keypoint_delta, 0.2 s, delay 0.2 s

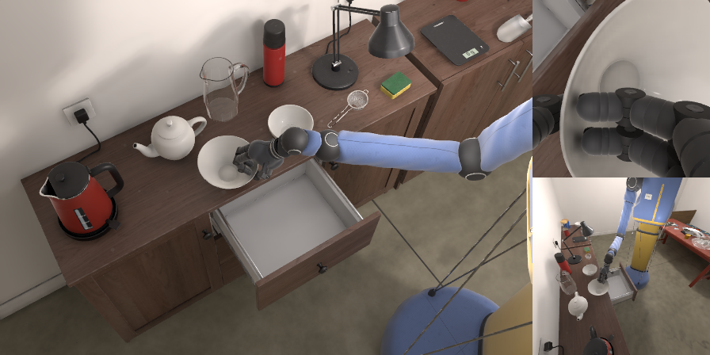R -84 1438 895, -61 78 17, -75 -63 20, 2, tips 0 -45 176, 15 -21 143, -15 -19 147. Camera 2310, 0 86 51, 100 0 0

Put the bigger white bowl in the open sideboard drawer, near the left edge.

R501499500495497501502502499t500516497i500495493m500493493
